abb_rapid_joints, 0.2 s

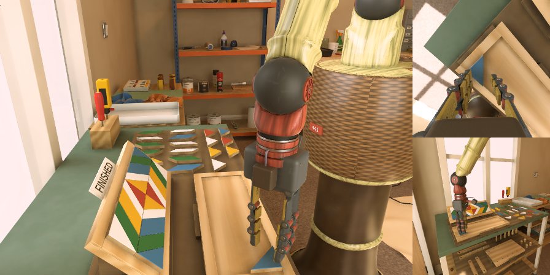R joints -34 45 29 70 0 35 1, 586 373 71, 0 0 -100, 55 -84 0, 40. Torso joints 373. Base. Camera 837 759 445, -31 -88 -37, -94 34 -1
MoveAbsJ [-33.9,45.0,28.9,70.2,-0.4,35.2,0.8], vmax, fine, tool0;
g_MoveTo 40.4;
Set_torso [373.2];
Set_base [0.0,0.0,0.0];

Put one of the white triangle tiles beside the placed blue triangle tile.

MoveAbsJ [-30.5,40.6,31.4,75.4,0.4,32.5,-7.8], vmax, fine, tool0;
g_MoveTo 43.5;
Set_base [0.1,0.2,0.0];
